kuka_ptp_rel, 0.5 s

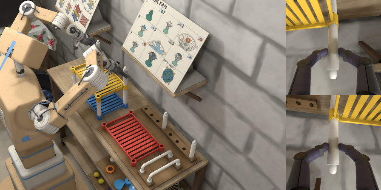R joints 130 9 -108 90 -66 -4 76, 559 -92 262, 67 8 -74, -11 99 1, 16, tips 0 -17 145, 0 16 145. L joints 132 31 -112 104 -63 -7 69, 553 210 261, 68 -8 -73, 10 100 -2, 16, tips 0 16 144, 0 -17 146. Torso joints 408. Base. Camera -260 -1388 1528, 43 59 -68, 83 -56 4

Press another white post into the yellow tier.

R: PTP_REL {A1 -0.63, A2 -0.20, A3 -0.16, A4 0.17, A5 0.23, A6 -0.70, A7 0.29}
R: GRIP(18.2)
R: SET_thumb({thumb_x 0.0, thumb_y -31.6, thumb_z 15.7})
R: SET_index({index_x 0.0, index_y 44.2, index_z 27.1})
L: PTP_REL {A1 -0.61, A2 -0.12, A3 -0.11, A4 0.30, A5 0.26, A6 -0.74, A7 0.30}
L: GRIP(18.2)
L: SET_thumb({thumb_x 0.0, thumb_y 30.3, thumb_z 15.1})
L: SET_index({index_x 0.0, index_y -45.0, index_z 29.0})
